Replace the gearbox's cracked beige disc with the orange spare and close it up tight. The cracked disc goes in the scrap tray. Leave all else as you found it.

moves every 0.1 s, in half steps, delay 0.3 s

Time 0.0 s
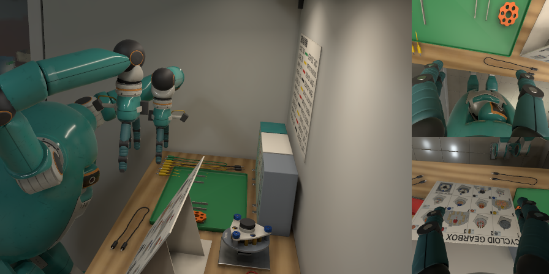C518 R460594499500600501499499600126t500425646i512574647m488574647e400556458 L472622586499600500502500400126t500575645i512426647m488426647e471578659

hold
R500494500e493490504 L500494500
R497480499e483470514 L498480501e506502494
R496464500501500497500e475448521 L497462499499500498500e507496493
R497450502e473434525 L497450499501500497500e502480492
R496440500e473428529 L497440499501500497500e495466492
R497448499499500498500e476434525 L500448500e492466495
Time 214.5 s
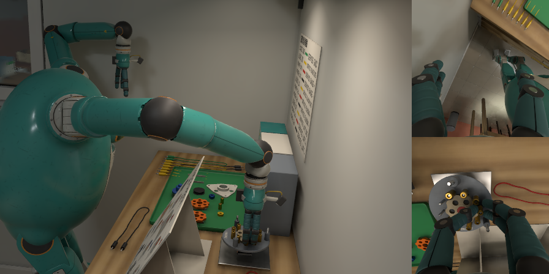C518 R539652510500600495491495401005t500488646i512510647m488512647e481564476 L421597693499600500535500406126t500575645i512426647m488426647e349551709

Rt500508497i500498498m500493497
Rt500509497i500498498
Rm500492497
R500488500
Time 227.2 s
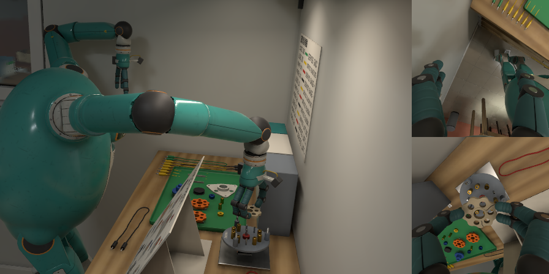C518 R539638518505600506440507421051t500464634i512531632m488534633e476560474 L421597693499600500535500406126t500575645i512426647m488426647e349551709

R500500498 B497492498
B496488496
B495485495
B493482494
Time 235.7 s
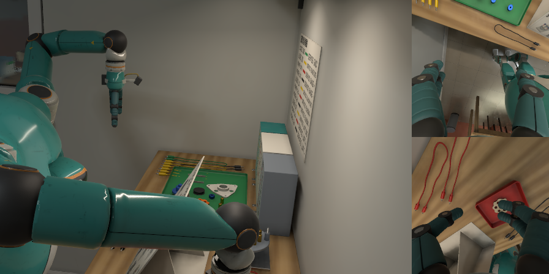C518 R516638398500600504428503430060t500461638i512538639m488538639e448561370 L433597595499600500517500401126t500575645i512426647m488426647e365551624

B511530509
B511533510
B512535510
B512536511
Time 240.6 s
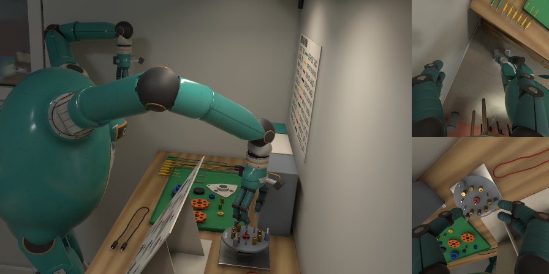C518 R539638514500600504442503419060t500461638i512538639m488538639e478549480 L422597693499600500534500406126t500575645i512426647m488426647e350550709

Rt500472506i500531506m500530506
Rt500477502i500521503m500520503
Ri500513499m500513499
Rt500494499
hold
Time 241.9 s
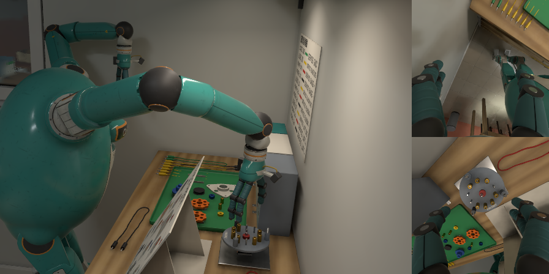C518 R536635525500600503435502424106t500438646i512561647m488561647e480550482 L422597693499600500534500406126t500575645i512426647m488426647e350551709

R432532603498536500500t500507499i500489500m500495500
R429550589498536500500t500508499i500495500m500495500
R428562577499536502500t500509500i500496500m500497500
R434574551499534502500t500506500i500499500m500499500e533510558
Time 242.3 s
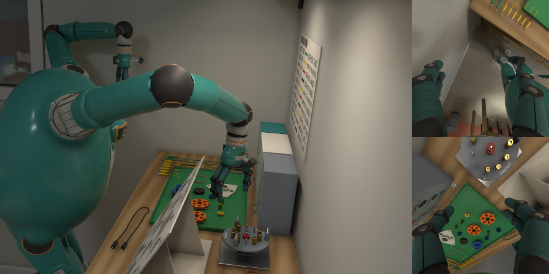C518 R523637549499600501418500443085t500445646i512547647m488546646e487547493 L422597693499600500534500406126t500575645i512426647m488426647e350551709

R445582526500528500500t500500501i500495500m500496500e527518545
R460572506500522500500t500501500i500499500m500499500e521526528
R474552496500514500500t500503500e515536503
R488526495500508500500e506524492
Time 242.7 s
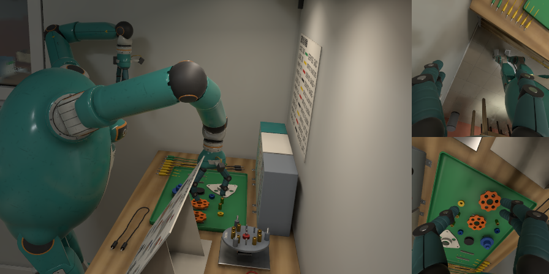C518 R508651563499600500406499465072t500453646i512543647m488543646e494549505 L422597693499600500534500406126t500575645i512426647m488426647e350550709

R497512495t500501500i500499500m500498500e502512493
Rt500502500i500501500m500500501
R500500500m500500501
Ri500501500m500501500
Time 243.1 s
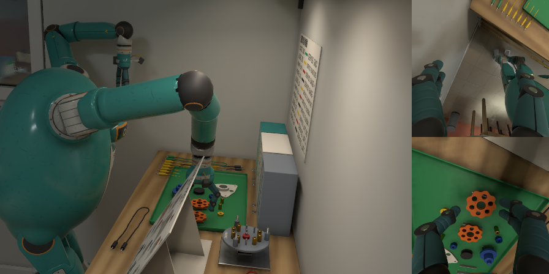C518 R503661563498600500403498474069t500455646i512541647m488542646e496554506 L422597693499600500534500406126t500575645i512426647m488426647e350550709

hold
hold
R498514499
R497528497502502500500
R497528497
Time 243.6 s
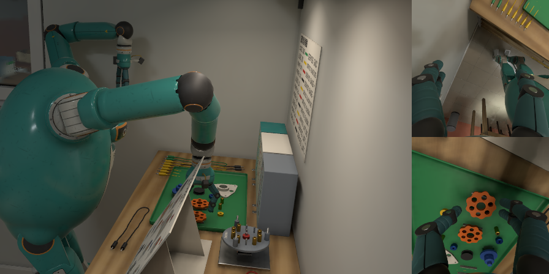C518 R503661563498600500403498474068t500457646i512542647m488542647e496554506 L422597693499600500534500406126t500575645i512426647m488426647e350550709

R500520500
R500512500
hold
hold
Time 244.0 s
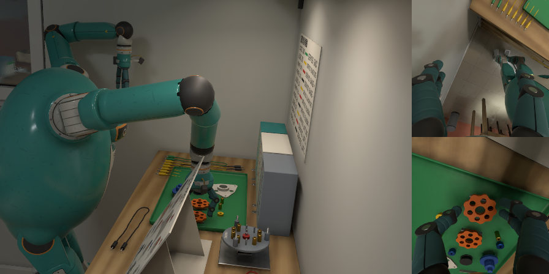C518 R503666562498600501403499475068t500457646i512542647m488542647e497558506 L422597693499600500534500406126t500575645i512426647m488426647e350550709

hold
hold
hold
R500498500
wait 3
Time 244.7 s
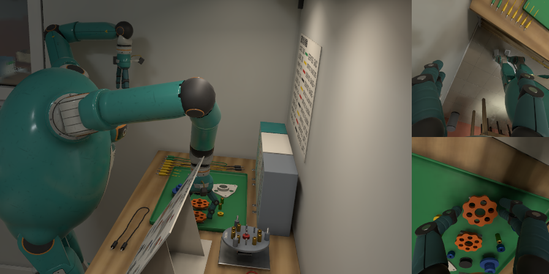C518 R503667562499600501403499475068t500457646i512542647m488542647e497558506 L422597693499600500534500406126t500575645i512426647m488426647e350550709

Rt500505500i500495500m500495500
hold
Rt500505500i500495500m500495500
Rt500505500i500495500m500495500
Rt500501500i500499500m500499500
Rt500504499i500498499m500497499
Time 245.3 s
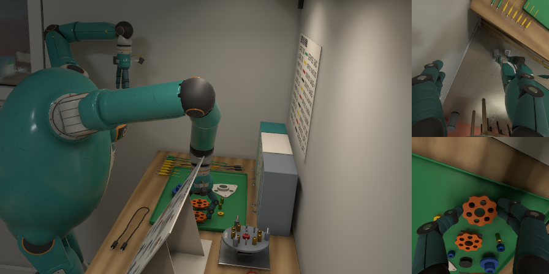C518 R503667562499600501403499475060t500461646i512538647m488539647e497558506 L422597693499600500534500406126t500575645i512426647m488426647e350550709

Rt500507498i500496499m500494499
Rt500509498i500495499m500492499
R500498500t500508499
R500494500t500509499i500494499m500490499
R503480503500498500500
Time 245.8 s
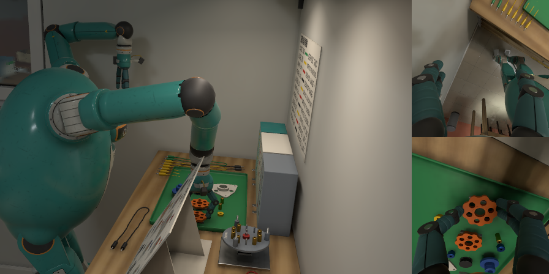C518 R503667562499600501403499475057t500463645i512535646m488538646e497558506 L422597693499600500534500406126t500575645i512426647m488426647e350550709

R505462505500494500500i500494500
R513438509500488500500
R526412512500476500500
R543398500500464500500e474462477
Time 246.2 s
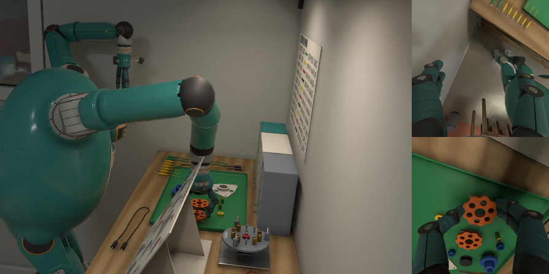C518 R503664563499600500404499474056t500463645i512534646m488538646e496556505 L422597693499600500534500406126t500575645i512426647m488426647e350550709

R556398476498456500500e469466466
R564412450498448500500e468482452
R570434423500442500500e467500442
R571458403500440500500e469512442
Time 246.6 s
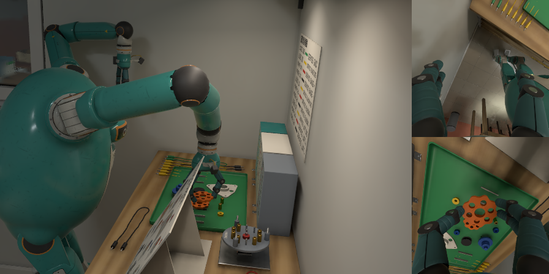C518 R511644563499600500411499454056t500463645i512534647m488538646e491548499 L422597693499600500534500406126t500575645i512426647m488426647e350550709

R569480393500440500500e470516445
R561508388498442500500e477524454
R557526387498446499500e483526463
R548544400500456498500
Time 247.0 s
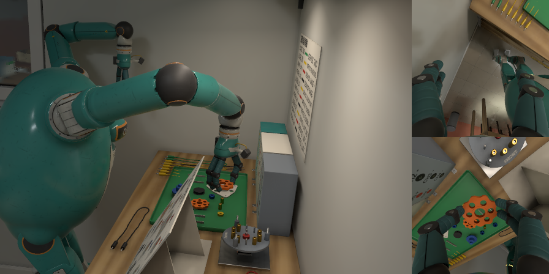C518 R526631545499600500438500421056t500463645i512534647m488538646e484549487 L422597693499600500534500406126t500575645i512426647m488426647e350550709

R533560422500468500500
R521560452498480499500
R509554479
R503536495
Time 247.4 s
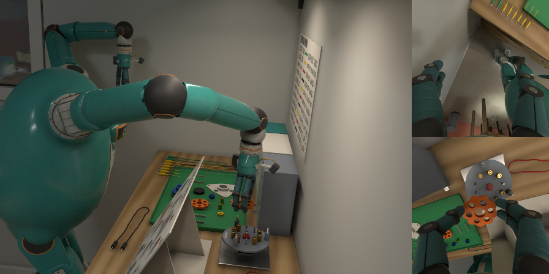C518 R537639523499600499470499405056t500463645i512534647m488538646e481555480 L422597693499600500534500406126t500575645i512426647m488426647e350550709

R500516500
hold
hold
hold
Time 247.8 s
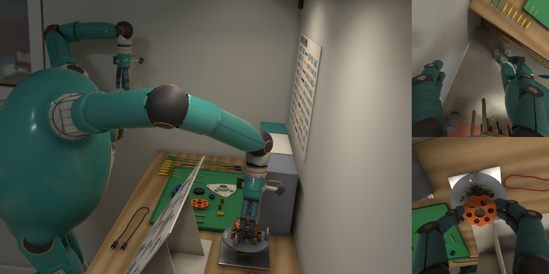C518 R539648518500600498476498403056t500463645i512534647m488538646e483558481 L422597693499600500534500406126t500575645i512426647m488426647e350550709

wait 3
R500502500
R500506500500500502500
R500510500
R500512502500498502500
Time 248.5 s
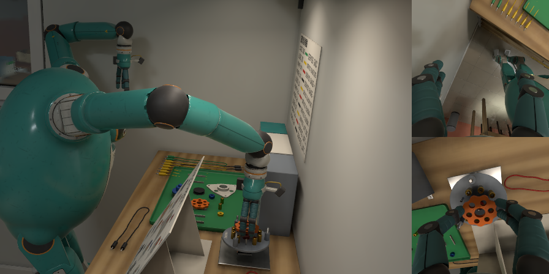C518 R539649518500600498476498403056t500463645i512534647m488538646e483558481 L422597693499600500534500406126t500575645i512426647m488426647e350550709

R502512501
R502512500
R500510500
R500510500
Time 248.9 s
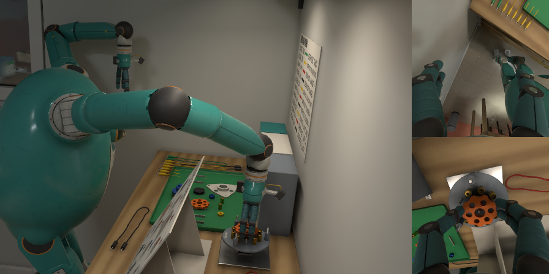C518 R539651518498600498476498403056t500463645i512534647m488538646e484559482 L422597693499600500534500406126t500575645i512426647m488426647e350550709

R500512500
R500512500
R500508500
R500504500
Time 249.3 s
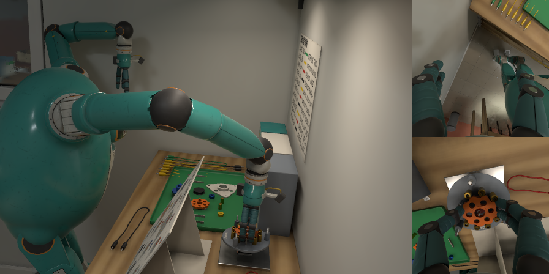C518 R539654518498600499476498403056t500463645i512534647m488538646e485560482 L422597693499600500534500406126t500575645i512426647m488426647e350550709

hold
hold
Rt500507499i500495499m500493499
Rt500503500i500498500m500497500
Rt500499500i500501500m500501500
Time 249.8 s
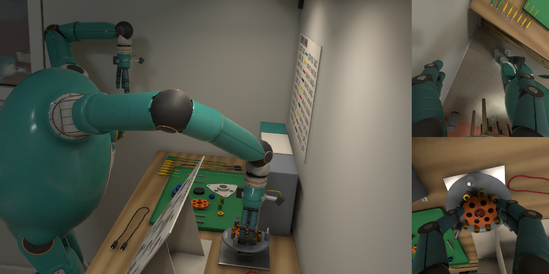C518 R539655518498600498476498403056t500463645i512534647m488538646e485561482 L422597693499600500534500406126t500575645i512426647m488426647e350550709

Rt500498500i500502500m500502500
Rt500498500i500503500m500502500
Ri500502500
R500498500m500501500
R500484500i500502500m500499500
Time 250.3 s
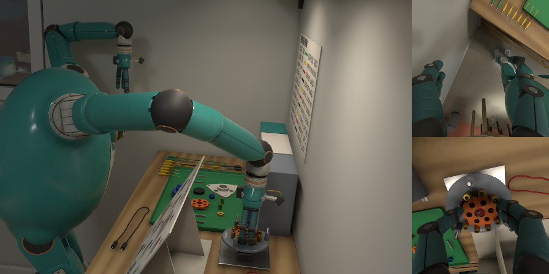C518 R539655518499600499476498403060t500461645i512536647m488540647e485561482 L422597693499600500534500406126t500575645i512426647m488426647e350550709

R500466500i500502500
R500456500e489478497
R500458500
R500476500
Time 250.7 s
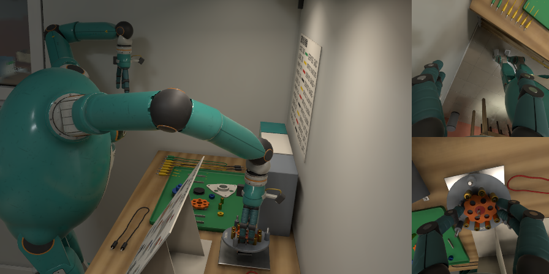C518 R539651518499600498476498403061t500460645i512538647m488540647e484559482 L422597693499600500534500406126t500575645i512426647m488426647e350550709

R500492500
hold
hold
hold
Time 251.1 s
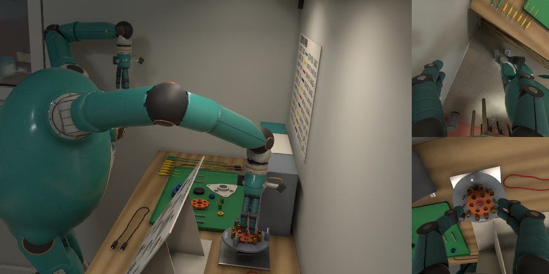C518 R539645518499600499476498403061t500460645i512538647m488539647e483557481 L422597693499600500534500406126t500575645i512426647m488426647e350550709

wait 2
R500490510t500508500i500492500m500492500
R495480524t500512500i500488500m500488500
R481482548t500512500i500488500m500488500
R466490570500498500500t500512500i500488500m500488500
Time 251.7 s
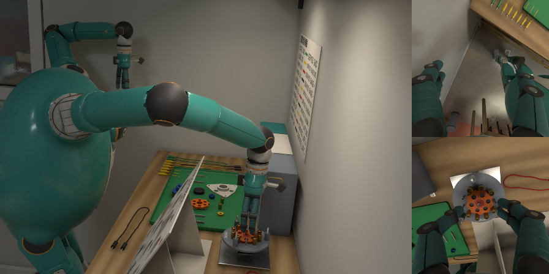C518 R539644519498600498476498403059t500461645i512538647m488538647e483557481 L422597693499600500534500406126t500575645i512426647m488426647e350550709

R447494589498496500500t500512500i500488500m500488500
R432498601t500506500i500495500m500495500
R423504605498498500500t500504499i500496499m500496499e523480544
R420508604500498500500t500503500i500497500m500497500
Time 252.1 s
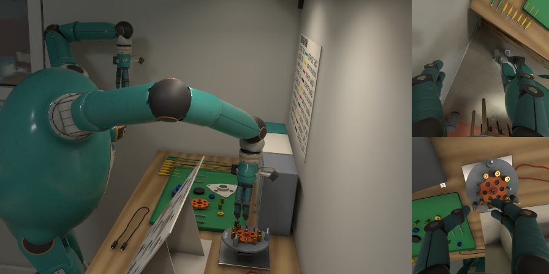C518 R532642533498600498478498403029t500477646i512523647m488524647e484554485 L422597693499600500534500406126t500575645i512426647m488426647e350550709

R420512602500496498500t500502500i500498500m500498500
R417518600500496500500t500505499i500496499m500496499
R414526597498496500500t500502500i500497500m500497500e535490586
R417532592i500498500m500498500
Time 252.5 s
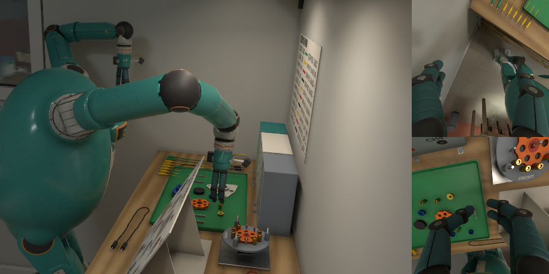C518 R515643556499600497480497402020t500482645i512518647m488519647e490551495 L422597693499600500534500406126t500575645i512426647m488426647e350551709

R424542578500498500500t500504499i500497499m500497499
R434550559t500501500i500499500m500499500
R455548534500498500500t500499500
R475540514t500498501m500500501
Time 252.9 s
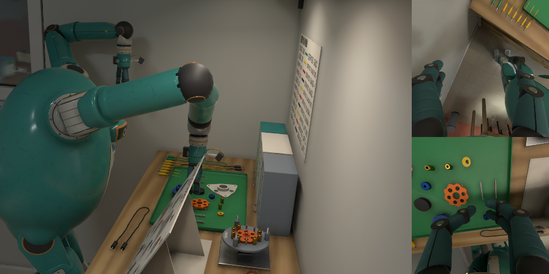C518 R497650575499600496482496402015t500484645i512516646m488516646e497551515 L422597693499600500534500406126t500575645i512426647m488426647e350550709

R488524503
hold
hold
hold
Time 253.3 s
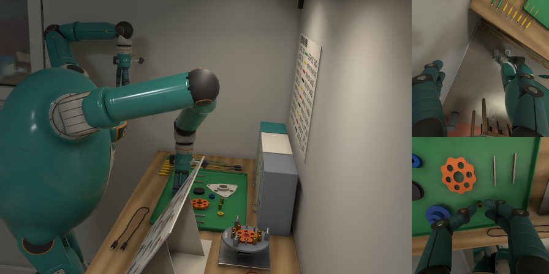C518 R489659580499600495483495402015t500484645i512515646m488516647e500555523 L422597693499600500534500406126t500575645i512426647m488426647e350550709

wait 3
R504516501
R506532501
R504532501e505516513
R502524500e503510512
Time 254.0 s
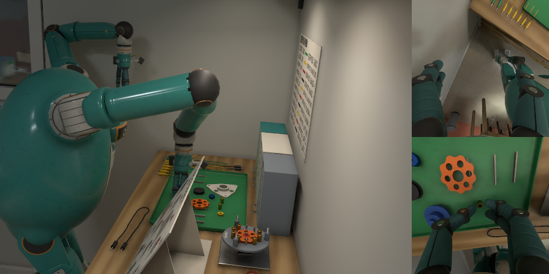C518 R490659580499600496483496402015t500484646i512515646m488516647e501556523 L422597693499600500534500406126t500575645i512426647m488426647e350550709

R500512500
hold
hold
hold
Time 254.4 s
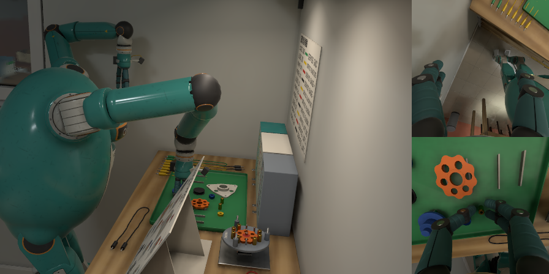C518 R490665580499600495483495402015t500484646i512515646m488516647e502559525 L422597693499600500534500406126t500575645i512426647m488426647e350550709

Rt500504500i500497500m500496500
Rt500505500i500496500m500495500
Rt500505500i500496500m500495500
Rt500505500i500496500m500495500
Rt500501500i500496500m500499500
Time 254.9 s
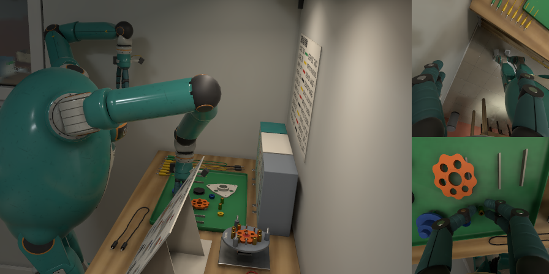C518 R490665580499600496483496402010t500486646i512513646m488513647e502559525 L422597693499600500534500406126t500575645i512426647m488426647e350550709

Ri500496500
Ri500496500
Ri500495500
Rt500503499i500499500m500497499
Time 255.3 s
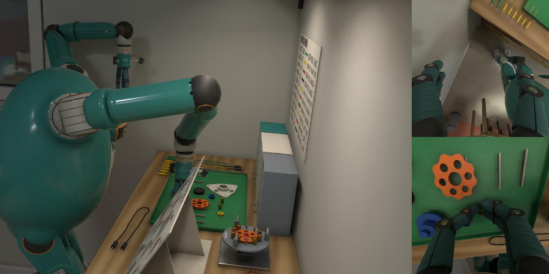C518 R490665580499600496483496402005t500488646i512509646m488512647e502559525 L422597693499600500534500406126t500575645i512426647m488426647e350550709

Rt500506498i500498499m500494498
R500496500t500508497i500498498m500493497
R502476500
R507454496i500498499m500492497
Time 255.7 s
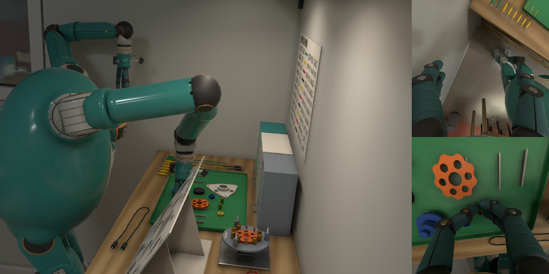C518 R490665580499600496483496402003t500489646i512506646m488512647e502559525 L422597693499600500534500406126t500575645i512426647m488426647e350550709

R521440487500498502500
R538436470499498502500
R557440447499498502500
R569448428499498502500
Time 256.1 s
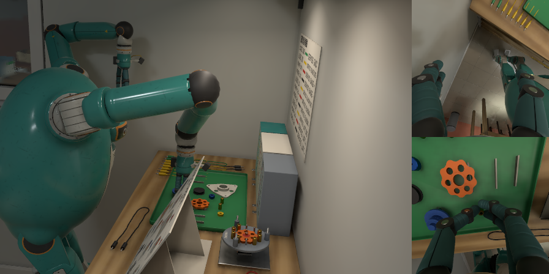C518 R493657579499600496484496401000t500491645i512504645m488512647e500554520 L422597693499600500534500406126t500575645i512426647m488426647e350550709

R572460415499498502500e468488419
R573470410499498502500e468494427
R572476406499498502500e470504435
R571480403499496502500
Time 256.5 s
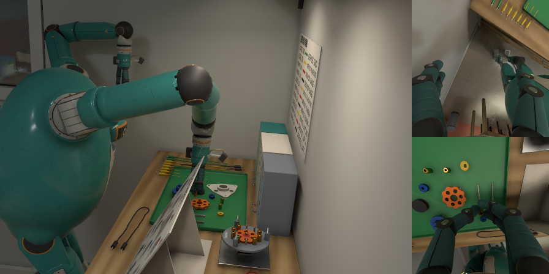C518 R507645564498600495485495401000t500491645i512503645m488512647e493550503 L422597693499600500534500406126t500575645i512426647m488426647e350550709

R571488401
R568492399498498500500
R566492398496496501500
R561496397e484506475
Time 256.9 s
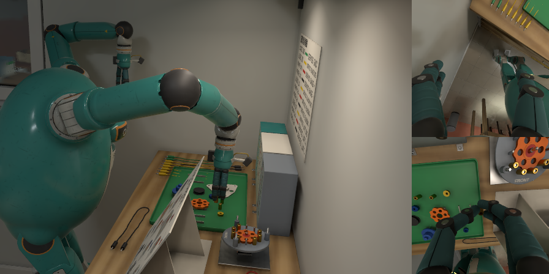C518 R523641543496600494487494401000t500491645i512503645m488512647e487552489 L422597693499600500534500406126t500575645i512426647m488426647e350551709

R553502405499498502500
R541504414
R522508431498498500500
R506512455
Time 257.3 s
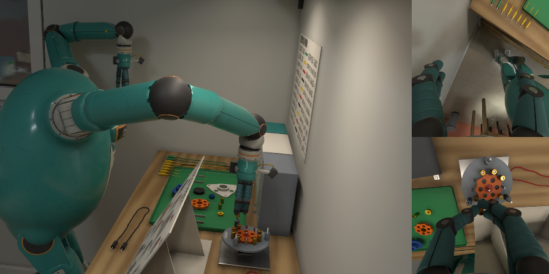C518 R536640521495600493489493401000t500491645i512503645m488512647e483554483 L422597693499600500534500406126t500575645i512426647m488426647e350550709

R499522478
R500528492
R500518500
hold
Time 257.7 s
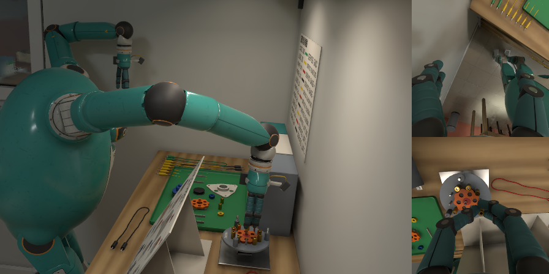C518 R539643510494600493490492401000t500491645i512503645m488512647e482557480 L422597693499600500534500406126t500575645i512426647m488426647e350550709

hold
R500500500
hold
hold
hold
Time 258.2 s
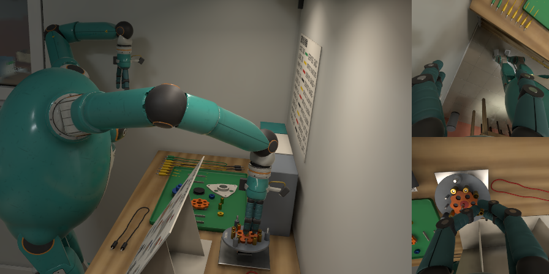C518 R539646510495600492490492401000t500491645i512503645m488512647e482558480 L422597693499600500534500406126t500575645i512426647m488426647e350550709

R500510500
R501520498500498500500
R501522498
R500520500
R500520500
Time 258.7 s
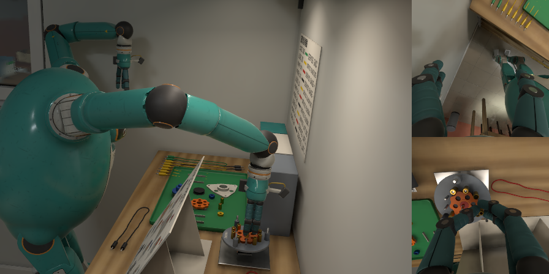C518 R539648510495600492490492401000t500491645i512503645m488512647e483558481 L422597693499600500534500406126t500575645i512426647m488426647e350550709

R500518500
R500510500t500505498m500491496
R500506500
hold
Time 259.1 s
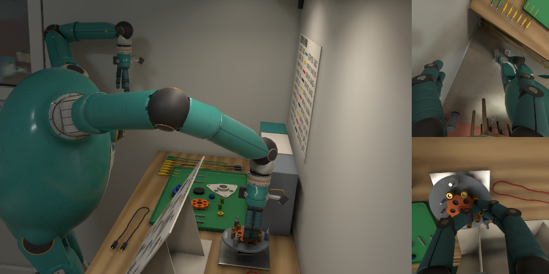C518 R539652510495600492491492401000t500491645i512504645m488512647e484560481 L422597693499600500534500406126t500575645i512426647m488426647e350550709

Rt500505498i500497499m500492497
Rt500504499i500498499m500494498
Rt500501500i500499500m500498500
Rt500499500i500501500m500501500
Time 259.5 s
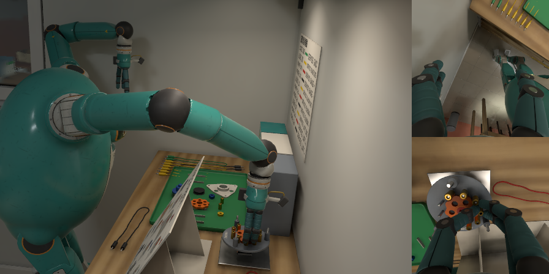C518 R539653510495600492491492401000t500491645i512505645m488511647e484560481 L422597693499600500534500406126t500575645i512426647m488426647e350550709

Rt500498500i500503500m500502500
Rt500497500i500504500m500503500
Rt500496500i500505500m500504500
Rt500495500i500507501
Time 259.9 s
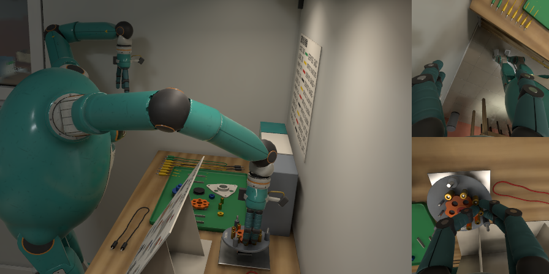C518 R539653510495600492491492401003t500489646i512506645m488513647e484560481 L422597693499600500534500406126t500575645i512426647m488426647e350550709

Rt500494500i500506501m500501499
Rt500495500i500505501
R500500500t500496500
hold
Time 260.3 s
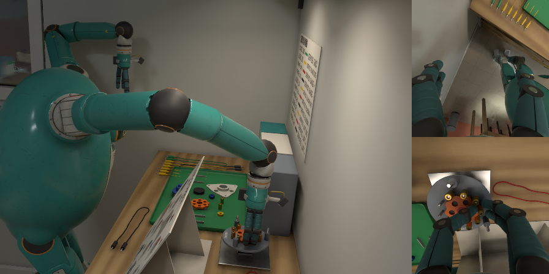C518 R539653510495600492491492401012t500485645i512512646m488516647e484560481 L422597693499600500534500406126t500575645i512426647m488426647e350550709

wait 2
Ri500501500
R500496500t500500501
R500486500
R500472500t500502500
